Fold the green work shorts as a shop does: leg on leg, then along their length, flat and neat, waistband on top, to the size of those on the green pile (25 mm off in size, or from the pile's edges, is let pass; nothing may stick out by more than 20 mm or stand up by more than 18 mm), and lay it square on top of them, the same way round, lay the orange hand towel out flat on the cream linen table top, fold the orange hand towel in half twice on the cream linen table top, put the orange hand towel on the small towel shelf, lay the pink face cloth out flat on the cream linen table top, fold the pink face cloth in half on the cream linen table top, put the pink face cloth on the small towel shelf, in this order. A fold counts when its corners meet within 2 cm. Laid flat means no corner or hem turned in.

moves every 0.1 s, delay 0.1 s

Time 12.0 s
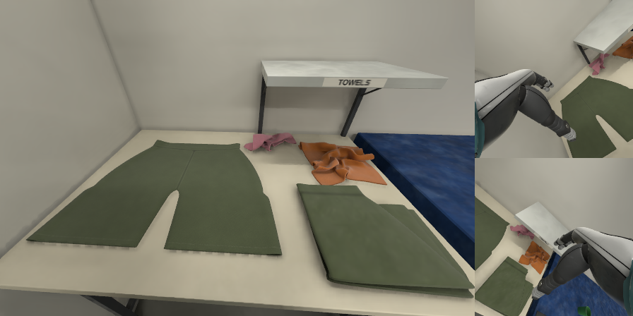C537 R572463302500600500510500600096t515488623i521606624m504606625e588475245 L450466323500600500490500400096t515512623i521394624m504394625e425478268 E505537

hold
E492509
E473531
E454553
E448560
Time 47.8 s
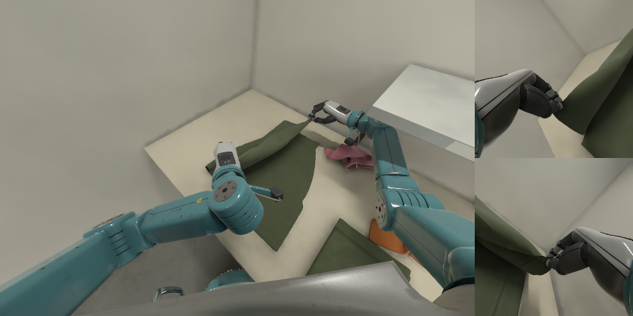C552 R579608386462579549452438562000t515545622i521556626m503551624e592587281 L494593319490591541521543412000t516459623i521448625m507450624e439593270 E492552

hold
hold
hold
hold
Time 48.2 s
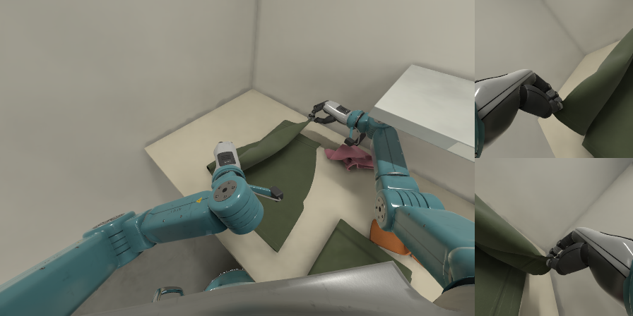C552 R579608385462579549452438562000t515545622i521556626m503551624e593587281 L494593319490591541521542412000t516459623i521448625m507450624e439592270 E492552

hold
hold
hold
hold
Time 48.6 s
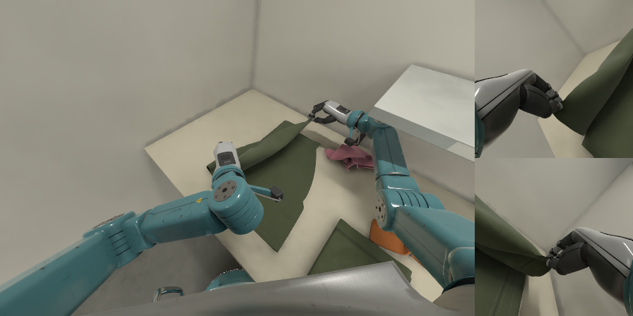C552 R579608385462579549452438562000t515545622i521556626m503551624e593587281 L494593319490591541521542412000t516459623i521448625m507450624e439592270 E492552

hold
hold
hold
hold
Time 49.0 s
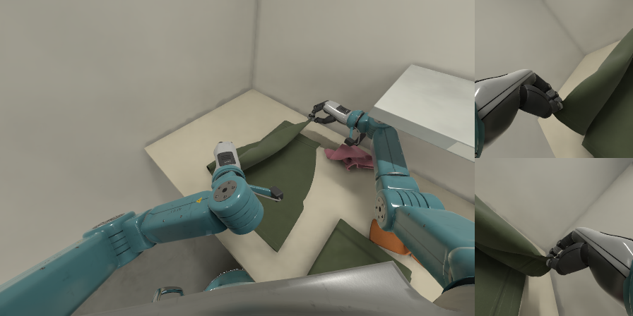C552 R579608385462579549452438562000t515545622i521556626m503551624e593587281 L494593319490591541521542412000t516459623i521448625m507450624e439592270 E492552

hold
hold
hold
hold
hold
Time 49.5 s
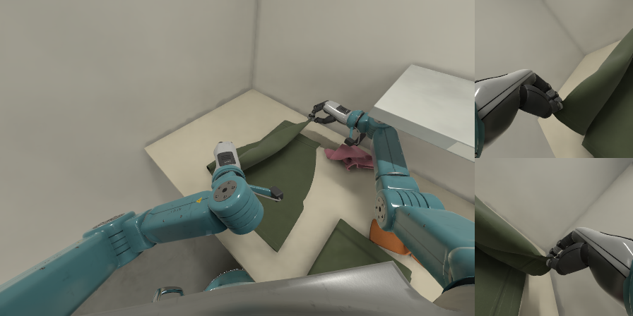C552 R579608385462579549452438562000t515545622i521556626m503551624e593587281 L494593319490591541521542412000t516459623i521448625m507450624e439592270 E492552

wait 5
R499500501
R498500502 B498499500
R496500504 B496497500
R495499505 B494496500
R495499506 B493495500
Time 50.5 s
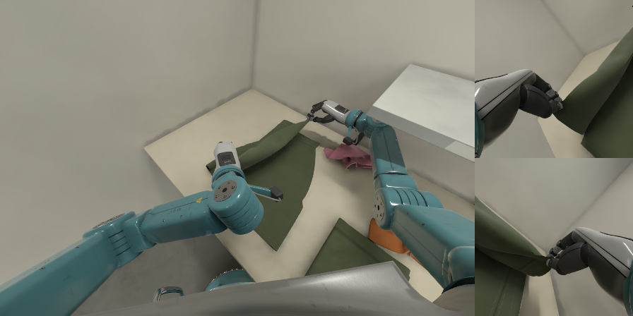C552 R578608387462579549451438562000t515545622i521556626m503551624e592587282 L494593319490591541521542412000t516459623i521448625m507450624e439592270 E492552

R493500508 B492494500
R492500509 B490493500
R491500510 B489492500
R491499510 B489492500
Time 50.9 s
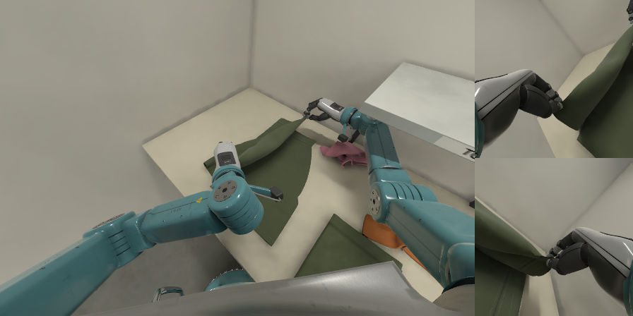C552 R575608390462579549452438562000t515545622i521556626m503551624e590585285 L494593319490591541521542412000t516459623i521448625m507450624e439592270 E492552

R490500511 B488492500
R489500511 B488491500
R489499511 B488491500
R490499512 B487491500
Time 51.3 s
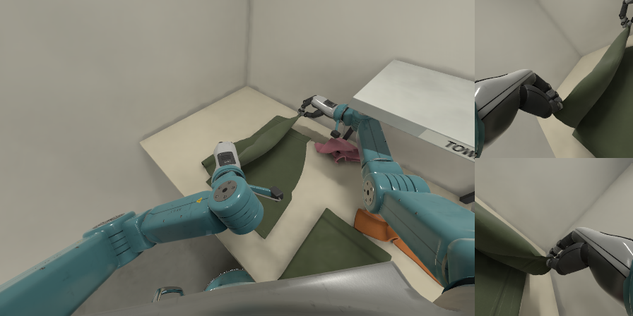C552 R570608395462579549451438562000t515545622i521556626m503551624e586583290 L494593319490591541521542412000t516459623i521448625m507450624e439592270 E492552

R489500512 B487491501
R489500510 B488492501
R490500510 B489492500
R491500510 B489492500
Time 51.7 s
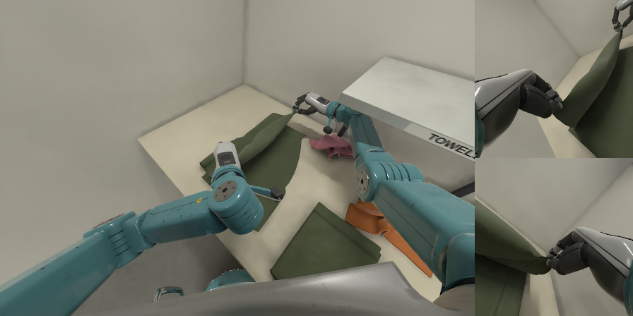C552 R566608400462579549452438562000t515545622i521556626m503551624e583579295 L494593319490591541521542412000t516459623i521448625m507450624e439592270 E492552

R492500509 B490493500
R493500508 B491494500
R493499508 B493495500
R495499506 B494496500
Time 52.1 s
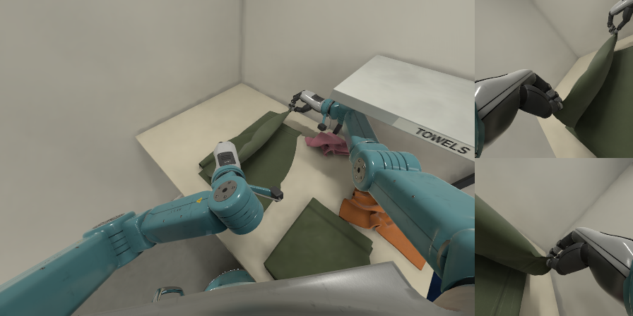C552 R562608404462579549451438562000t515545622i521556626m503551624e580574299 L494593319490591541521542412000t516459623i521448625m507450624e439592270 E492552

R496500504 B495496500
R497500503 B497497500
hold
hold
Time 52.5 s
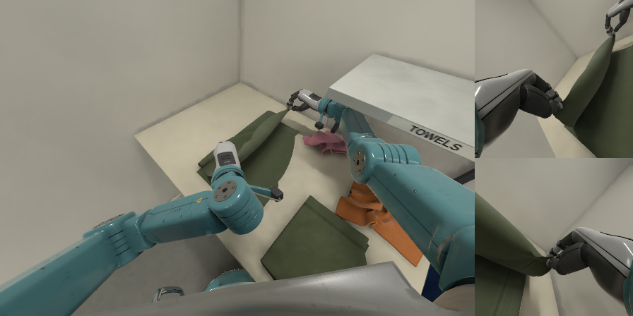C552 R561608405462579549452438562000t515545622i521556626m503551624e579571301 L494593319490591541521542412000t516459623i521448625m507450624e439593270 E492552

hold
hold
hold
hold
hold
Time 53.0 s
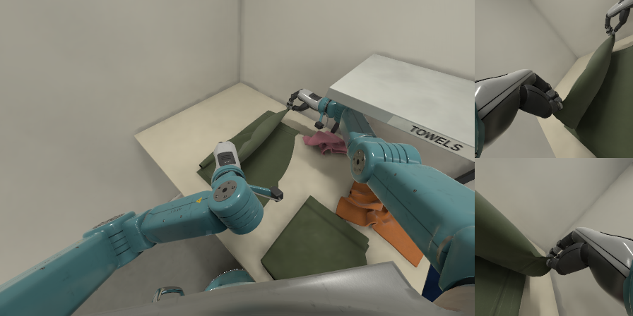C552 R561608405462579549452438562000t515545622i521556626m503551624e579570301 L494593319490591541521542412000t516459623i521448625m507450624e439592270 E492552

hold
R501502498 L502503498498501500500
R502504496500500499500 L504506496496501501500
R504507495 L507509494494501502500e510506493
R505509493499501499500 L510512492493502502500e513508490
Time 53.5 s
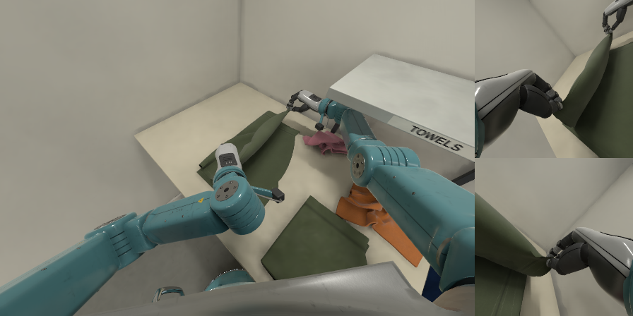C552 R561609404463579549451439562000t515545622i521556626m503551624e579572300 L496595317490592538520539410000t516459623i521448625m507450624e440593269 E492552

R506511492499501498500 L511516491491503502500e514509489
R506512491499501497500 L512517490490503502500e515508488
R506512491 L512518489489503502500e515507488
R505512491500501498500 L512519489490503502500e514505489
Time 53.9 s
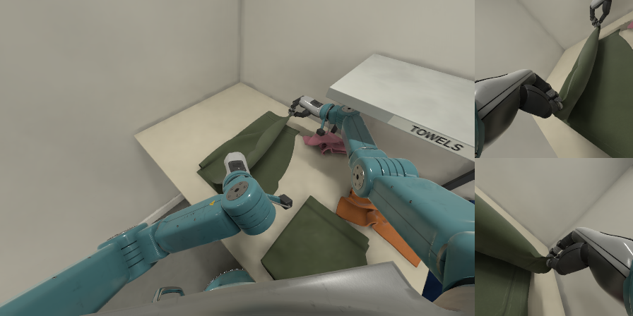C552 R564614401466581548450441564000t515545622i521556626m503551624e581577296 L500602313488596525516527405000t516459623i521448625m507450624e446596264 E492552

R505513492499501498500 L512520489491502503500e513505490
R505512493499501497500 L511520488492502503500
R505512493499502496500 L512520488492501502500
R504512493499502496500 L512520488493501502500e509501495
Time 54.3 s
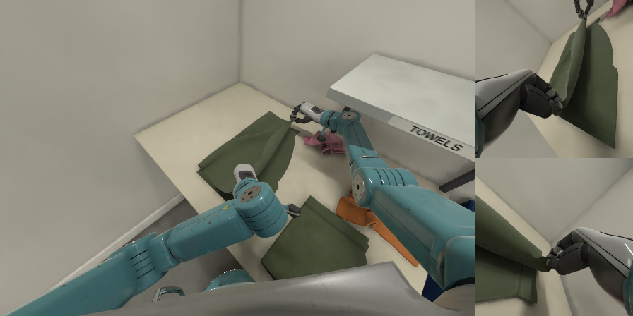C552 R566619397470583548449444565000t515545622i521556626m503551624e582581292 L505611308484598513512515402000t516459623i521447625m507449624e452599260 E492552

R504512493499501497500 L512520488493501502500e507500498
R504512494499501496500 L512520488494501502500e505499500
R503512494499501496500 L511520489494501502500e504498502
R502509495499501497500 L510518490495501501500e503497504
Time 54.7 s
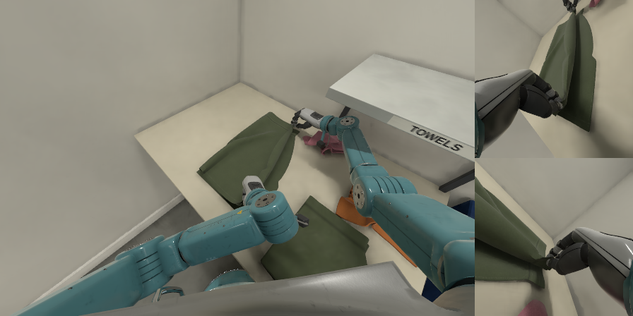C552 R568624394476585547447448567000t515545622i521556626m503551624e582585289 L510620302481598504510506401000t516458623i521447625m507449624e455599259 E492552

R502507496499501498500 L508514492496501501500e502497504
R502505497500501498500 L505509494497501501500e502498503
L502505497498500500500e501499502
R500501500
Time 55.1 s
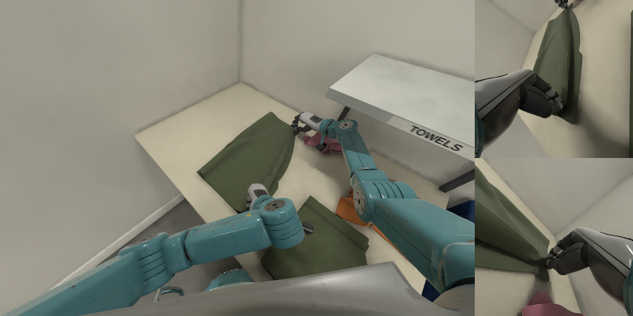C552 R569627393479586547446450568000t515545622i521556626m503551624e583587287 L513625299479598499509501400000t516458623i521447625m507449624e456597260 E492552

L500500500
hold
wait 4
R500501499 L500501499
R500502499 L501503498e499498503
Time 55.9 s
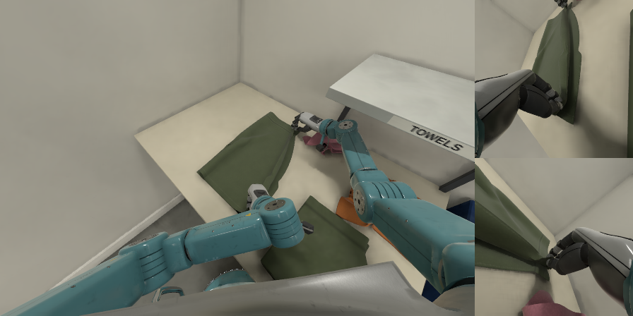C552 R569627393479586547446450568000t515545622i521556626m503551624e583587287 L513625299480598498510500400000t516458623i521447625m507449624e456597260 E492552

R501504499 L501506497e498497505
R502505498 L501507496e498498504
R502506497 L502508496e498499503
R502505497 L502508496e499499503
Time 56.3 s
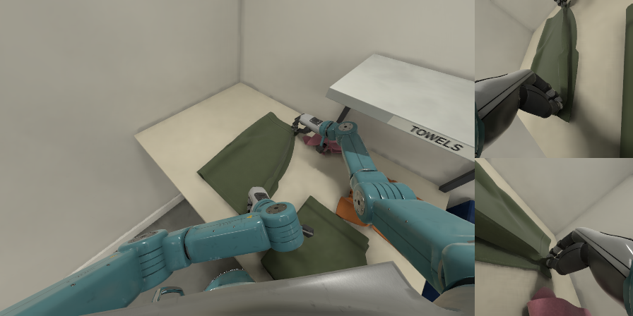C552 R569629392479586547447450568000t515545622i521556626m503551624e583587286 L514628298480598498510500400000t516458623i521447625m507449624e456597262 E492552

R501504498 L501506497e499498503
R501503499 L501504497e499498503
Le499498502
hold
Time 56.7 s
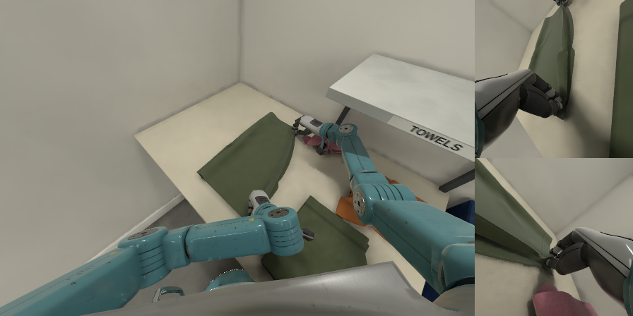C552 R570630391479586547447450568000t515545622i521556626m503551624e583588286 L514630297480598498510500400000t516458623i521447625m507449624e455596263 E492552

Rm502490494
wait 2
R500499500t504527485i498477489m502492496 L500500500t503470484i498523488m498509495
R500497499t502509495i499491495m501503499 L500499500t501488494i499506496m498500498
R501496499t500487501i500508499m500515501 L500498500t499510500i500486501m498487501
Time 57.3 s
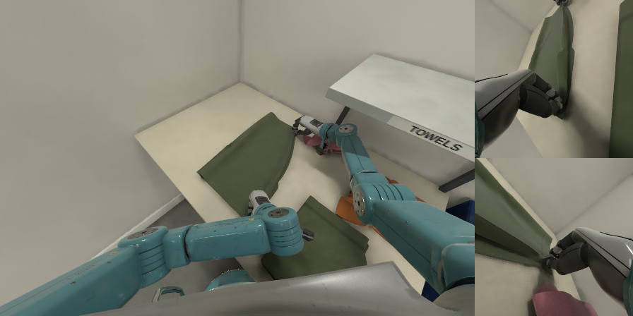C552 R570630391479586547446450568000t516545622i521556626m504551624e583588286 L514630297480598498510500400000t516458623i521447626m507449624e455596263 E492552

R501495500t499479502i499514500m500515501 L500498499t499519501i500483500m498482501
Rt500476502i499515500m500517501 Lt499522502i500484499m498481501
R500498500t500485502i500510501m500508501 Lt499514502i500492500m499490501
Rt500495500i500503500m500503500 Lt500504501i500498500m499497501
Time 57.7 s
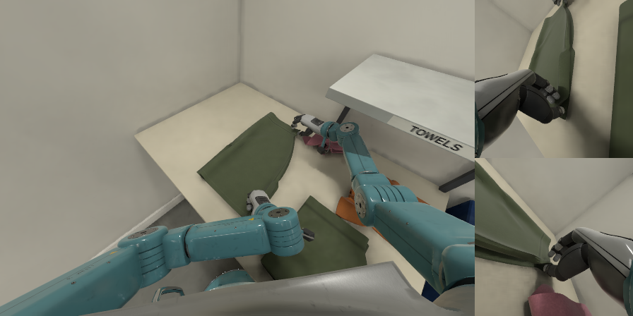C552 R570629391479586547446450568025t515528624i521568625m504567625e584588285 L514629296480598498510500400026t515473624i521432625m505432625e455596263 E492552

hold
Rt500502500i500499500 Lm500501500
Le500498504
Le499494510
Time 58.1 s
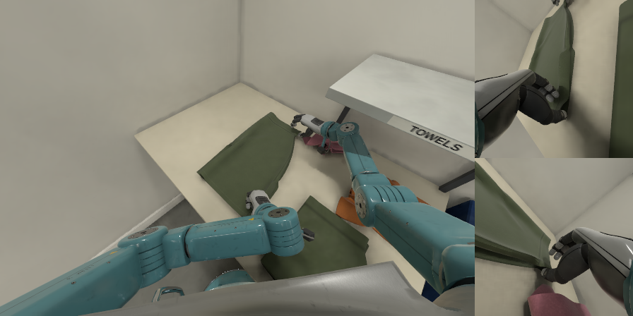C552 R570628391479586547446450568032t515523624i521571625m504571625e584588285 L514629296480598498510500400033t515477625i521429626m504429626e455596263 E492552

Le498491513
R501498499 L503496500500501499500e498481523
R502495497 L504492499e499465538
R504490494 L501488500499500501500e501458541
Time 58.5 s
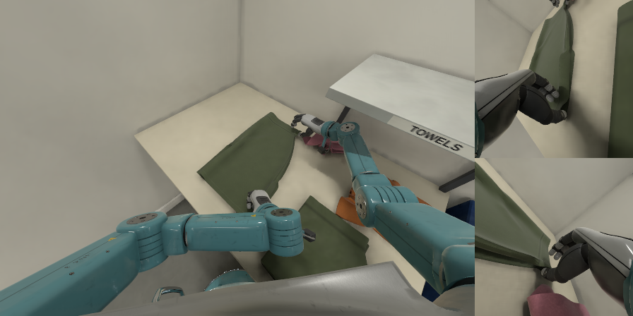C552 R570628391479586547446450568032t515523624i521571625m504571625e584589285 L515628296480598499509501400032t515477625i521429626m504429625e454591270 E492552

R505487492 L499485500499499501500e503462532
R505484489499502500500 L500481501501500500500e502470522
R504482486498505501500 L501480502503502498500e500477515
R502482483498507501500 L500481504505503498500e497483511
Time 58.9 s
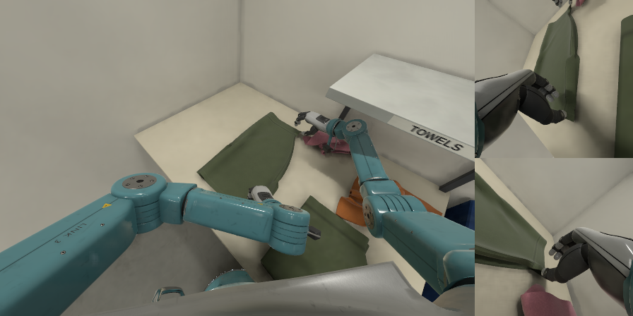C552 R572622387480586546448451570032t515524624i521571625m504571625e587591280 L515621296480598500509502400032t515477625i521429626m504429625e455576283 E492552

R500483481498508501500 L499482507505504498500e494487508
R498484481498508501500 L498484510505504498500e492493505
R496486482499507501500 L497486511505503498500e490500502
R495490484499506500500 L496490511504503498500e490504500
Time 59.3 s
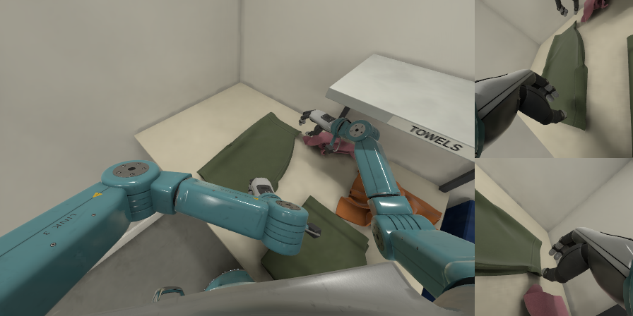C552 R572614379485587546457452577032t515524624i521571625m504571625e591595270 L515614300483598509503509400032t515477625i521429626m504429625e453570287 E492552

R496493487499504500500 L497493509503502498500e492504499
R498495491499502500500 L498496506503501499500e495503499
R499498496
hold
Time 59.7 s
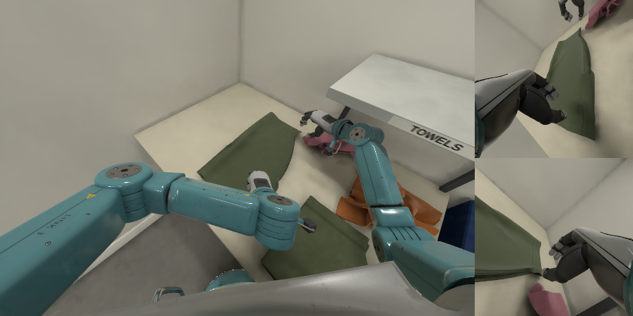C552 R571611374487588546461453579032t515524624i521571625m504571625e590598265 L514611303486598514501514401032t515477625i521429626m504429625e449571287 E492552

hold
hold
hold
B500504495
B501511486
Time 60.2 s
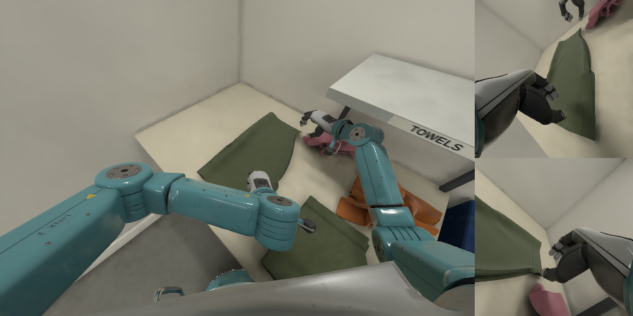C552 R571611374487588546461453579032t515524624i521571625m504571625e590598265 L514611303486598514501514401032t515477625i521429626m504429625e449571287 E492552

R499500500500501500500 B502519476
B503527467
B504534458
B505540450
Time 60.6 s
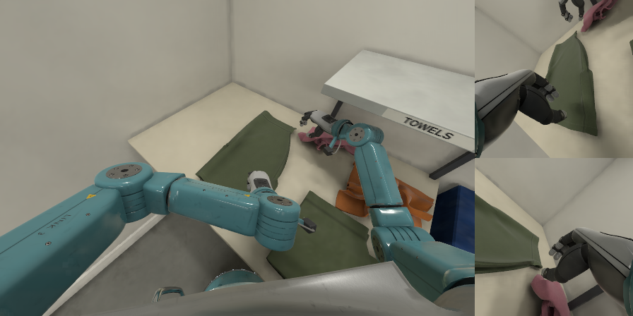C552 R571612374487588546462453580032t515524624i521571625m504571625e591599266 L514611303486598514501514401032t515477625i521429626m504429625e450571286 E492552

B505545443
B506550436
B508554431
B509557427
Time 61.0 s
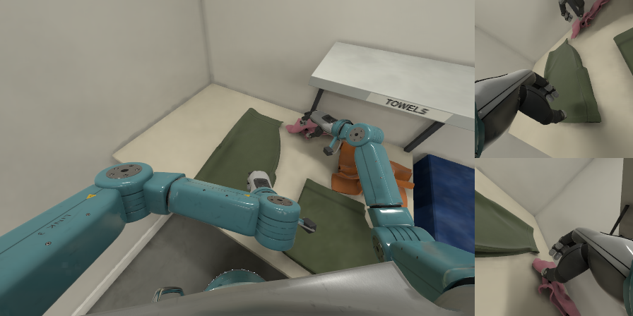C552 R571611374487588546462453580032t515524624i521571625m504571625e591599267 L514611303486598514501514401032t515477625i521429626m504429625e450571286 E492552

B509560424
B508561423
B509561422
B509560423
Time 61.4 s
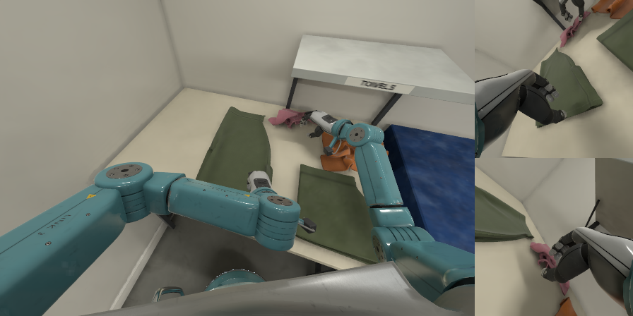C552 R571611374487588546462453580032t515524624i521571625m504571625e592599268 L514611303486598514501514401032t515477625i521429626m504429625e451571286 E492552

B509559425
B508556428
B507553433
B506549439
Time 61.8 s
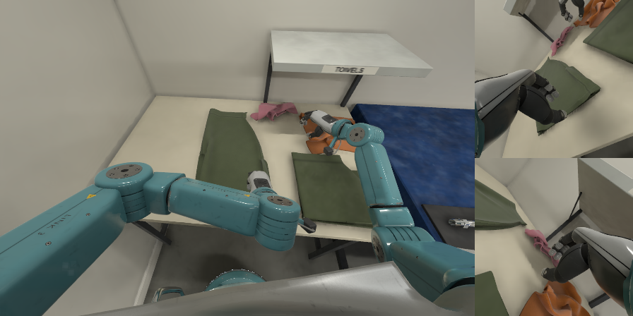C552 R571611374487588546462453580032t515524624i521571625m504571625e592599267 L514611303486598514501514401032t515477625i521429626m504429625e451571286 E492552

B505543445
B505537452
B504531460
B502524469
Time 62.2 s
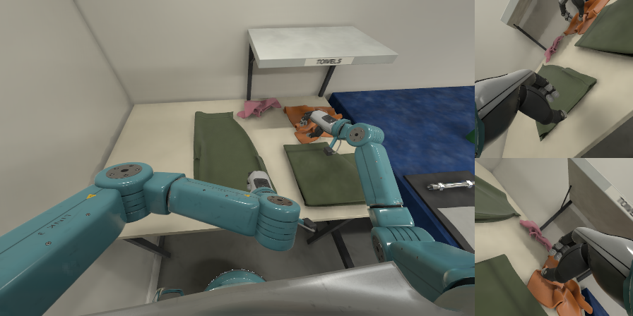C552 R571611374487588546462453580032t515524624i521571625m504571625e591599266 L514611303486598514501514401032t515477625i521429626m504429625e450571286 E492552

B501517479
B501509489
hold
hold
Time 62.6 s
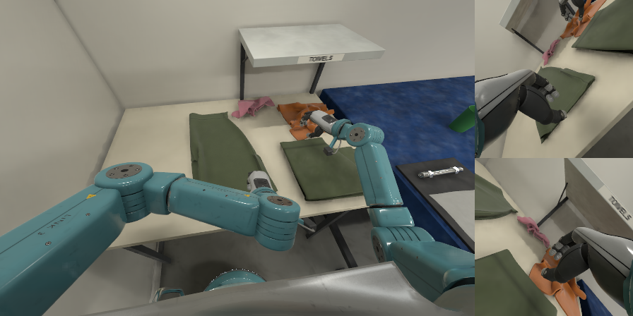C552 R571611374487588546462453580032t515524624i521571625m504571625e590599265 L514611303486598514501514401032t515477625i521429626m504429625e450571287 E492552

hold
hold
hold
hold
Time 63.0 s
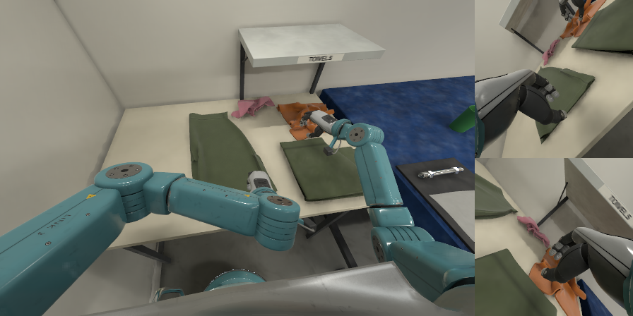C552 R571611374487588546462453580032t515524624i521571625m504571625e590599265 L514611303486598514501514401032t515477625i521429626m504429625e449571287 E492552

R494500499499501500500t500497500i500502500m500502500 L495499503t500502500i500499500m500499500e493504498
R487500497498502500500t500492500i500508500m500508500 L488499508500500499500t500507500i500493500m500493500
R479500495496502499500t500486500i500513500m500513500 L480499512501499498500t500513500i500487500m500488500
R473500493495503499500i500511500m500511500 L475498516501499498500t500512500i500488500m500488500
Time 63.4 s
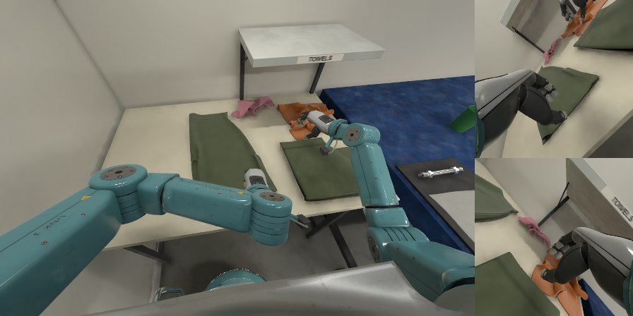C552 R567612373488589544463455581041t515519624i521575626m504575625e588599265 L510611306487598514501514401040t515481625i521425626m504425626e446572287 E492552

R469499493494504499500 L471498520501499498500
R467501492493504499500 L468498522501499497500
R466501493493504498500 L467499523501499497500
R466501493493504498500 L468500524501499497500e464491497
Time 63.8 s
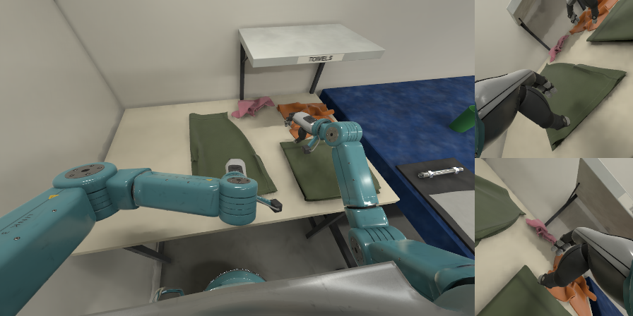C552 R554612370492593536467463587059t515509624i521584626m504584625e580602266 L498610314490598515503516401060t515490625i521416626m504416625e432571287 E492552

R468501493493504499500e483501507 L469500524501499497500
R469501493494504499500e494498508 L470500525501499498500
R470501493495504499500e497497508 L471500526501499498500
R471503493495504500500e495497508 L471501527500499498500e475498490
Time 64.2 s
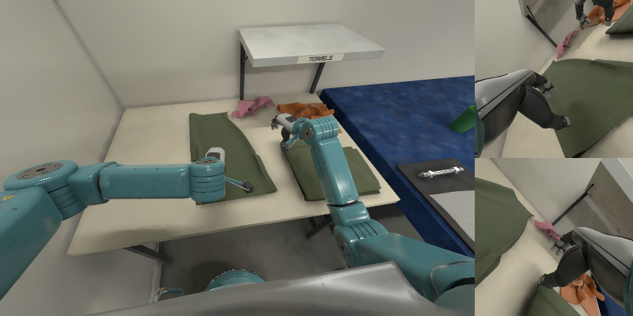C552 R540612366496596528472472592059t515509624i521584626m504584625e572602269 L485610325493598516505517402060t515491625i521416626m504416625e418567285 E492552

R471503494495504500500e493496509 L471503527499498498500
R472503494495503500500e493496509 L472505527499498498500
R473504494495503500500e493496510 L473505528500498498500
R474505494495504500500e493495510 L473506528500498498500
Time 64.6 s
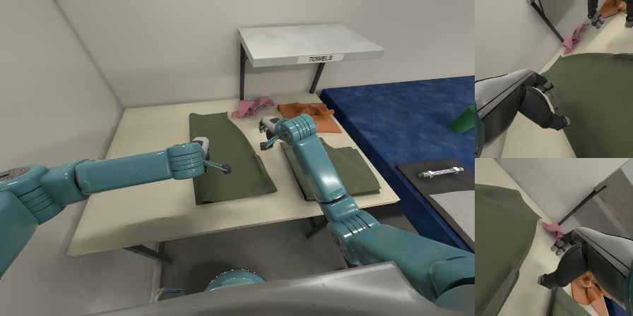C552 R528614363497598521477479595059t515509624i521584626m504584625e570601273 L473612337496599515508515402060t515491625i521416626m504416625e408566281 E492552

R476504495496504501500e495494510 L475506527
R480504496497503501500e496494509 L479506525499499499500
R485503497497502500500e497496508 L484505519499499499500
R489502498498501500500e498497507 L489504514500499499500
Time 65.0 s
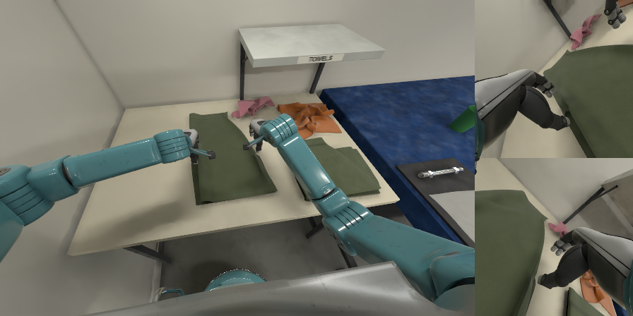C552 R519616361498599515483484597059t515509624i521584626m504584625e567598277 L463614348498599513511514402060t515491625i521416626m504416625e404564280 E492552

R494501498e499498504 L494502507
hold
R500500500500500500500
hold
